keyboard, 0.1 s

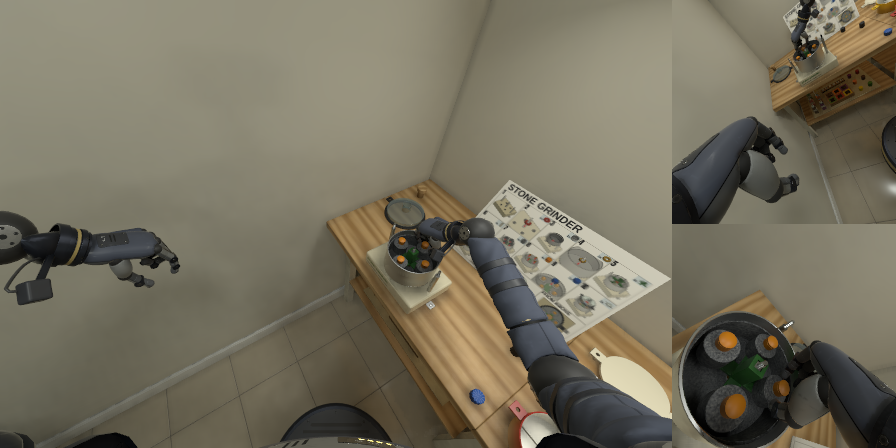R 284 649 482, 12 98 14, -56 -5 83, 19, tips 15 22 124, 15 70 126, 6 42 71, -10 41 62, -21 38 57. L -360 457 262, 1 100 0, -77 1 -64, 19, tips 15 -23 124, 15 -71 125, 6 -43 74, -10 -41 66, -21 -39 60. Base. Head 0 49. Camera 789, 0 75 66, 100 0 0

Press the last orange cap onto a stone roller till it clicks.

R> x3 ring 0 0 2 little 1 0 2 L> x1
